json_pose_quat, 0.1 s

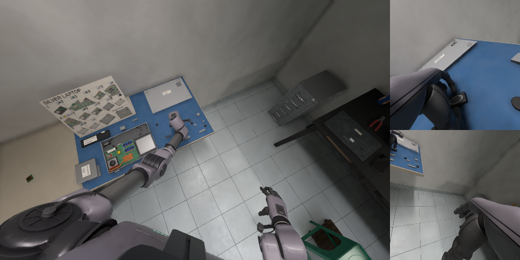R 230 -330 976, 0 0 -100, 100 0 0, 96, tips 15 -12 123, 26 105 124, 5 106 125, -16 106 122, -40 102 103. L 580 281 806, 2 1 -100, -78 -62 -2, 18, tips 15 -23 109, 23 -70 110, 5 -43 74, -11 -40 66, -27 -37 60. Base. Head 19 69. Camera 213 18 1709, 34 12 -93, 32 -95 0
{"right": {"position": [0.230, -0.330, 0.976], "rotation": [0.000, 0.706, 0.708, 0.000], "gripper": 0.096, "thumb": [0.015, -0.012, 0.123], "index": [0.026, 0.105, 0.124], "middle": [0.005, 0.106, 0.125], "ring": [-0.016, 0.106, 0.122], "little": [-0.040, 0.102, 0.103]}, "left": {"position": [0.580, 0.281, 0.806], "rotation": [0.009, -0.900, 0.435, -0.009], "gripper": 0.018, "thumb": [0.015, -0.023, 0.109], "index": [0.023, -0.070, 0.110], "middle": [0.005, -0.043, 0.074], "ring": [-0.011, -0.040, 0.066], "little": [-0.027, -0.037, 0.060]}, "base": [0.000, 0.000, 0.000], "head": [0.328, 1.200]}

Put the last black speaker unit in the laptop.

{"left": {"gripper": 0.014, "thumb": [0.015, -0.026, 0.109], "index": [0.022, -0.065, 0.110], "middle": [0.005, -0.044, 0.074], "ring": [-0.011, -0.041, 0.066]}}
